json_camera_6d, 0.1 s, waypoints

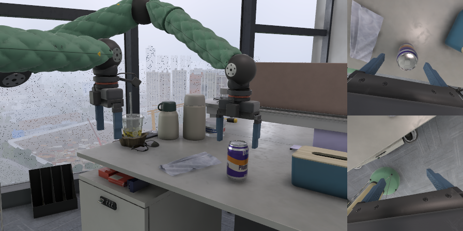R -184 41 828, 0 98 19, 58 16 -80, 110. L 188 74 871, -1 98 19, 77 13 -62, 105. Camera 358, 0 -98 -19
{"right": {"position": [-0.184, 0.041, 0.828], "rotation": [0.812, -0.112, 0.573, 0.584, 0.159, -0.796], "gripper": 0.110}, "left": {"position": [0.188, 0.074, 0.871], "rotation": [0.639, -0.142, 0.756, 0.769, 0.132, -0.625], "gripper": 0.105}}

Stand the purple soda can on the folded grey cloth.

{"right": {"position": [-0.184, 0.041, 0.828], "rotation": [0.812, -0.119, 0.572, 0.584, 0.151, -0.798], "gripper": 0.110}, "left": {"position": [0.189, 0.110, 0.877], "rotation": [0.644, -0.139, 0.752, 0.765, 0.119, -0.633], "gripper": 0.102}}
